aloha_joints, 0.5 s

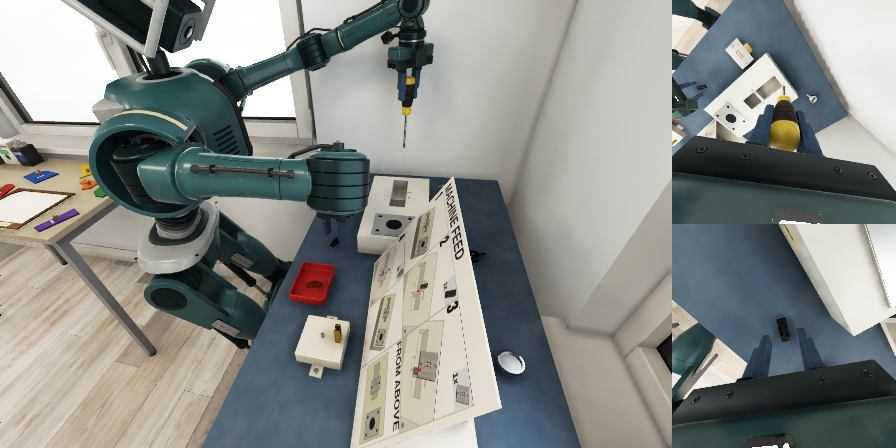R joints 92 23 -114 116 -99 68 -132, 342 -57 38, 0 0 -100, 72 -69 0, 36. L joints 102 17 -76 50 87 -111 144, 590 161 321, 0 1 -100, 94 34 0, 29. Torso joints 363. Base. Camera 316 -705 577, 4 79 -62, 99 -10 -7
[1.776, 0.296, -1.327, 0.874, 1.523, -1.930, 2.509, 0.26, 1.608, 0.407, -1.997, 2.025, -1.729, 1.184, -2.307, 0.33, 0.363, 0.000, 0.000, 0.000]

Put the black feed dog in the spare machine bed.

[1.777, 0.296, -1.327, 0.875, 1.523, -1.930, 2.510, 0.00, 1.580, 0.396, -2.015, 2.007, -1.760, 1.169, -2.300, 0.28, 0.363, 0.000, 0.000, 0.000]
